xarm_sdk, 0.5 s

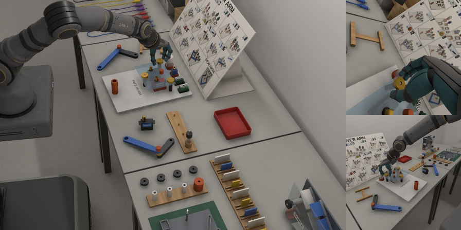R 564 179 66, -2 -2 -100, 84 55 -3, 36, tips 13 15 105, 18 63 106, 3 63 105. Camera 353 -1159 1134, 14 69 -71, 99 -16 4
arm.set_servo_cartesian([563.5, 179.3, 65.9, -178.5, 0.3, 123.1])
arm.set_gripper_position(375)
arm.move_thumb(12.6, 15.0, 104.9)
arm.move_index(18.3, 63.2, 105.7)
arm.move_middle(3.1, 63.2, 105.5)

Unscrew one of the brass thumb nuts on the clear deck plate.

arm.set_servo_cartesian([566.1, 177.1, 74.5, -179.8, -0.2, 62.5])
arm.move_thumb(12.4, 15.2, 104.9)
arm.move_index(18.3, 63.3, 105.6)
arm.move_middle(3.1, 63.4, 105.5)
